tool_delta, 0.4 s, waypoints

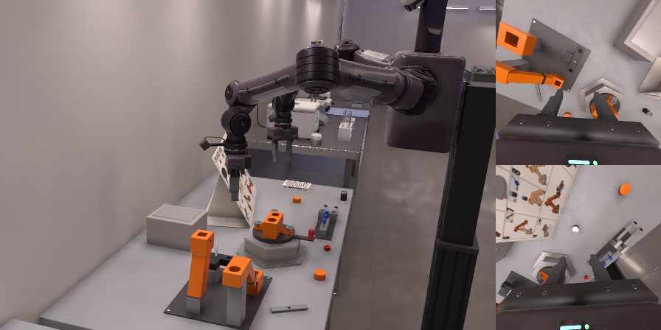R 146 474 1661, 3 100 -9, 88 2 47, 46. L -23 464 1249, 0 100 0, -10 0 99, 58. Base. Camera 1525, 1 29 96, 100 -4 0

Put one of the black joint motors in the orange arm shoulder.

R511502533502498522501 L523463501500500467501 B500500500
